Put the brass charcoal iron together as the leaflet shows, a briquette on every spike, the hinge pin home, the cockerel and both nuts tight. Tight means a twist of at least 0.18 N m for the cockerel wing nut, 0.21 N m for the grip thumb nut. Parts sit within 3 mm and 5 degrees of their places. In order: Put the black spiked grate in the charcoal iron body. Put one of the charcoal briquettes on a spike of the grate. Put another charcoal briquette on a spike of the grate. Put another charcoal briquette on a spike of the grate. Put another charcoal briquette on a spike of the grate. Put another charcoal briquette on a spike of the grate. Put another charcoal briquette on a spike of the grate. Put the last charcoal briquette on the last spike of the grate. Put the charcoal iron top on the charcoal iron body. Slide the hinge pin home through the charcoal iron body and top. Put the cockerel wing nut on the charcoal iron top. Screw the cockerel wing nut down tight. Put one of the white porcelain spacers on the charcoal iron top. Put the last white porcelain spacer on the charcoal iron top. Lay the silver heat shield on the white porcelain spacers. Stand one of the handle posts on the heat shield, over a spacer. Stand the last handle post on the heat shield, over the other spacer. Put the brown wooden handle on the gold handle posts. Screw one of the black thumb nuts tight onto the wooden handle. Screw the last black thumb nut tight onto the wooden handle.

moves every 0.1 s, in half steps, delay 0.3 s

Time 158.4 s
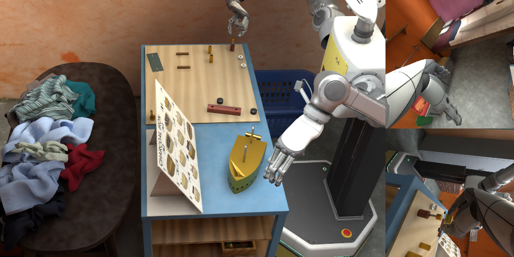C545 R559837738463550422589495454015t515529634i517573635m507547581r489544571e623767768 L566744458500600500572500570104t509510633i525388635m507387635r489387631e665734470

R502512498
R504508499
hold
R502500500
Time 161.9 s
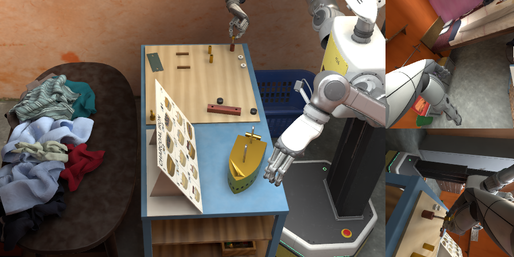C545 R559839738462551423588495454003t516537634i517563635m507548568r489547560e623769768 L566744458500600500572500570104t509510633i525388635m507387635r489387631e665734470

R503468496t501513496
R504476491500498502500t501513496
R507486475503496505500t501513496
R510494449510492510500t501513496
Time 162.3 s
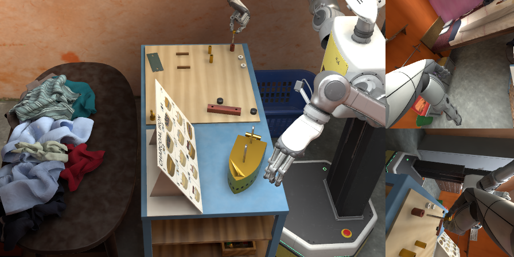C545 R559831738462551423588496453003t516537634i517563635m507548567r489547560e625764768 L566744458500600500572500570104t509510633i525388635m507387635r489387631e665734470

R516494420518488514500t501513496
R523494392523484519500t501513496
R528494377524484521500t501513496
R530494369526482523500t501513496
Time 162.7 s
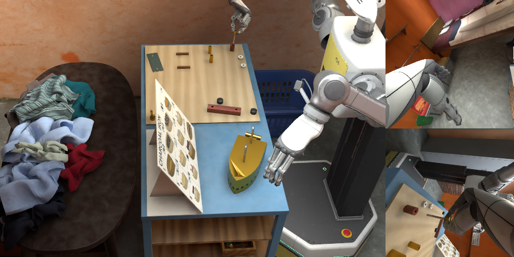C545 R560829731462553424590502457003t516537634i517563635m507548567r489547560e627759767 L566744458500600500572500570104t509510633i525388635m507387635r489387631e665734470

R528494367528480524500t501513496
R528496365528480524500t501513496
R528496367528482524500t501513496
R528496367526482523500t501513496e443538499
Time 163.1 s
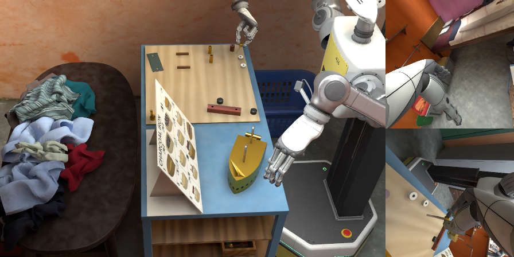C545 R565829705463561430593523471003t516537634i517563635m507548567r489547560e631751766 L566744458500600500572500570104t509510633i525388635m507387635r489387631e665734470

R528496365526480523500t501513496e410554493
R528494365526480523500t501513496
R528496365528480524500t501513496
R528496365528482522500t501513496
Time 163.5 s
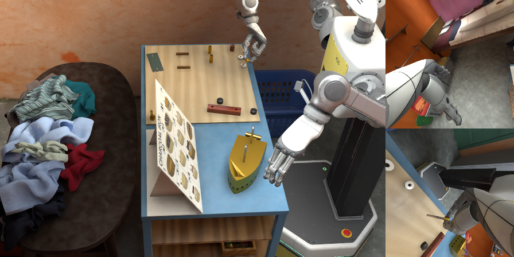C545 R570829677460568438590543490003t516537634i517563635m507548567r489547560e625754766 L566744458500600500572500570104t509510633i525388635m507387635r489387631e665734470

R528496365528482522500t501513496
R528496365528482522500t501513496e287524316
R530496365528482524500t501513496e310500275 Le496506497
R532496366528482524500t501513496e346486248
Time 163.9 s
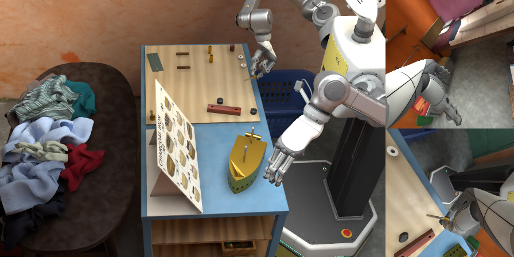C545 R576829649456572446581558512003t516537634i517563635m507548567r489547560e593768756 L566744458500600500572500570104t509510633i525388635m507387635r489387631e665733470

R532498366528482522500t501513496e393474236 Le494508497
R532498366526482521500t501513496
R532500368526482523500t501513496
R532496370526480523500t501513496
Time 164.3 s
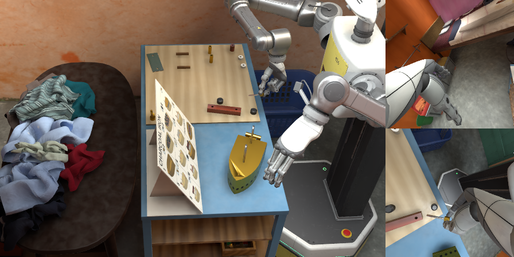C545 R581828621450574455567566535003t516537634i517563635m507548567r489547560e554770712 L566745457501600500572500570104t509510633i525388635m507387635r489387631e665733470

R534498370526480521500t501513496
R531498372526482521500t501513496
R529510385522484521500t501513496
R524526409517486518500t501513496e561492377
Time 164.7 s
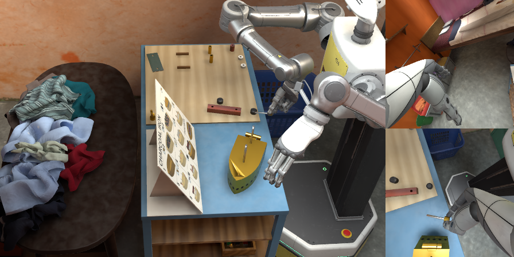C545 R586828593443574463549566556003t516537634i517563635m507548567r489547560e547763659 L566745457500600500572500570104t509510633i525388635m507387635r489387631e665734470

R516544438512488511500t501513496e552488412
R508556467505492505500t501513496e542476441
R504548489t501513496e527480467
R502522498t501513496e511492488
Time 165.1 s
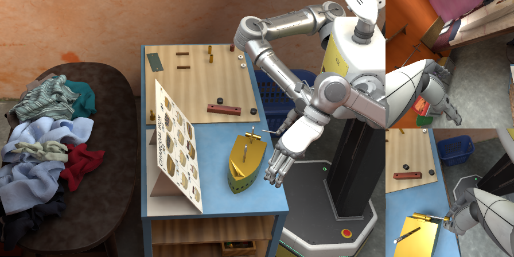C545 R591832571436571469534561571003t516537634i517563635m507548567r489547560e559759625 L567745457500600500572500570104t509510633i525388635m507387635r489387631e665734470

Rt501513496
Rt501513496
Rt501513496
R502500502500500500500t501513496
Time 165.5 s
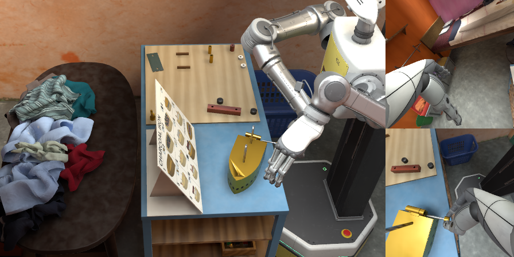C545 R592840568436570469531561573003t516537634i517563635m507548567r489547560e566755616 L566745457500600500572500570104t509510633i525388635m507387635r489387631e665734470

Rt501513496
R501498504501506504500t501513496
R501498506502512509500t501513496
Rt501513496
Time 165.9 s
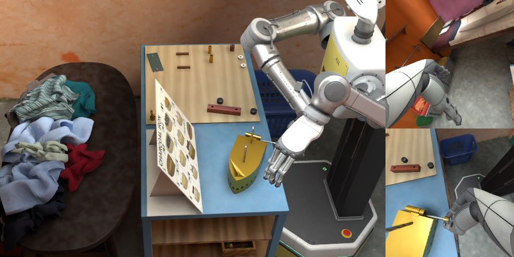C545 R592840568436570469531561573003t516537634i517563635m507548567r489547560e566755616 L566745457500600500572500570104t509510633i525388635m507387635r489387631e665734470

R501498504502504502500t501513496
R497498506t501513496
R493498505t501513496
R493498505t501513496
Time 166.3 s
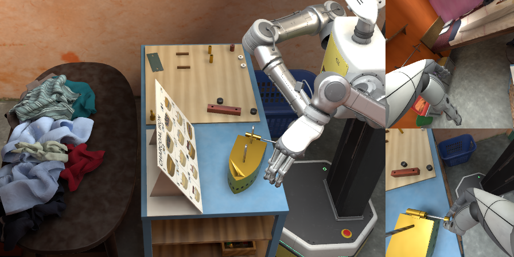C545 R591840569432568473533561572003t516537634i517563635m507548567r489547560e567755614 L567745457500600500572500570104t509510633i525388635m507387635r489387631e665734470

R493498505t501513496
Rt501513496
Rt501513496
Rt501513496
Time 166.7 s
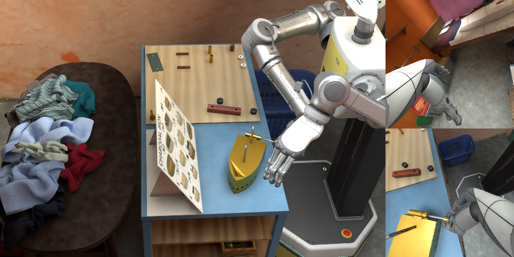C545 R590840569432568474533561572003t516537634i517563635m507548567r489547560e566755615 L566745457500600500572500570104t509510633i525388635m507387635r489387631e665734470

Rt501513496
Rt501513496
Rt501513496
R501498504t501513496
Rt501513496
R501498504t501513496
Rt501513496
Rt501513496
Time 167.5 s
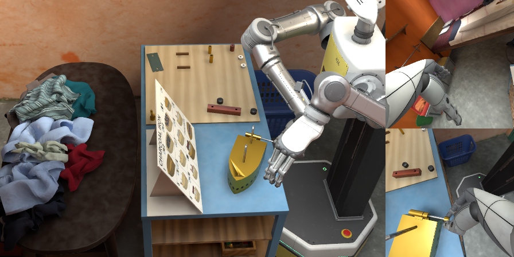C545 R589840570432568474533561572003t516537634i517563635m507548567r489547560e566755616 L566745457500600500572500570104t509510633i525388635m507387635r489387631e665734470

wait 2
R497498504
R493498507
R486500509
R480500510
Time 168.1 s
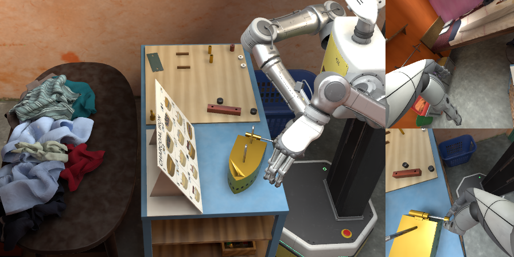C545 R589840570432568474533561572003t516537634i517563635m507548567r489547560e566755616 L566745457500600500572500570104t509510633i525388635m507387635r489387631e665734470

R475498511
R473498511
R471498513
R473498513
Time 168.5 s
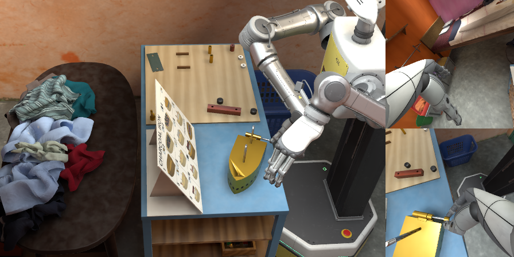C545 R585840571432568474533561572003t516537634i517563635m507548567r489547560e564754618 L566745457500600500572500570104t509510633i525388635m507387635r489387631e665734470

R477498512
R484498509
R491498506
hold
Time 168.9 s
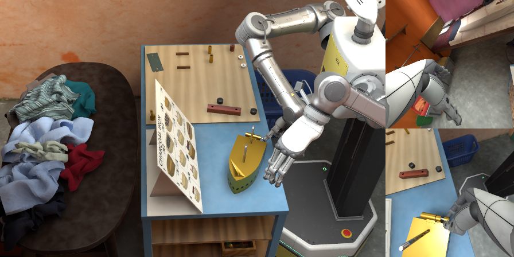C545 R579840573432568474533561572003t516537634i517563635m507548567r489547560e561754623 L566745457500600500572500570104t509510633i525388635m507387635r489387631e665734470

R499498504500500502500
hold
hold
R502498502
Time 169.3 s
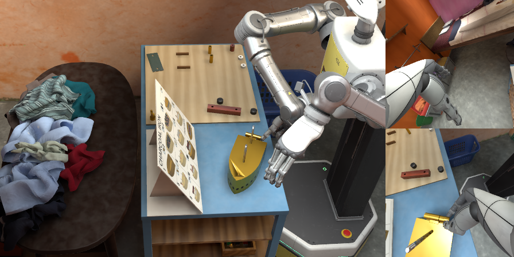C545 R578840574432568474533561572003t516537634i517563635m507548567r489547560e560753625 L567745457500600500572500570104t509510633i525388635m507387635r489387631e665734470

hold
hold
hold
R502498502
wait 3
Rt501509497i502491497
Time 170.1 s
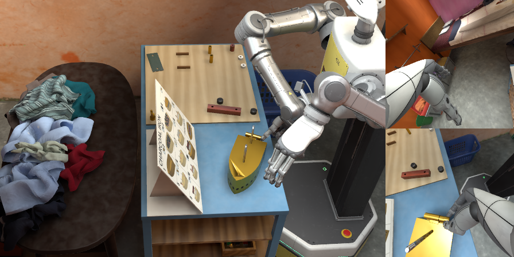C545 R578840574432568474533561572003t516537634i517563635m507548567r489547560e561753624 L566745457500600500572500570104t509510633i525388635m507387635r489387631e665734470

Rt500503499i500497499
Rt500499500i500501500
hold
Rt500499500i500501500
hold
Rt499497500i499503500
Rt499495500i499506500m500500502r500498504
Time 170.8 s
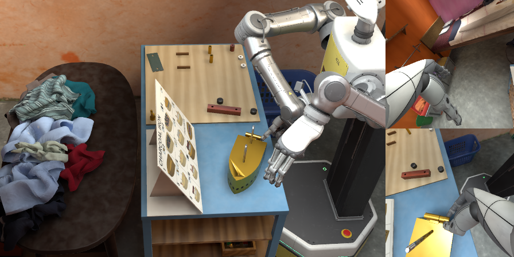C545 R578840574431568474533561572005t516535634i517565636m507548567r489547560e561753624 L566745457500600500572500570104t509510633i525388635m507387635r489387631e665734470

Rm500499508r500497507
Ri500504500m499500506r500497507
Rm499497506r500499506
Rm500498504r500500504
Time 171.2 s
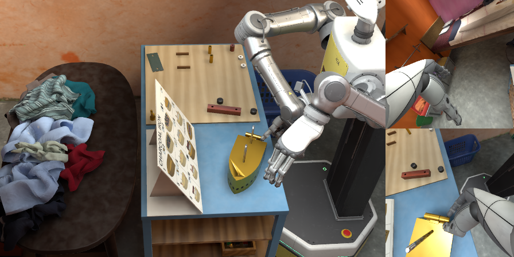C545 R578840574431568474533561572011t515531634i516569636m507548569r489545562e561753624 L566745457500600500572500570104t509510633i525388635m507387635r489387631e665734470

R506496503m500499504
R515486509r500500502
R522470512m500501502
R520446514
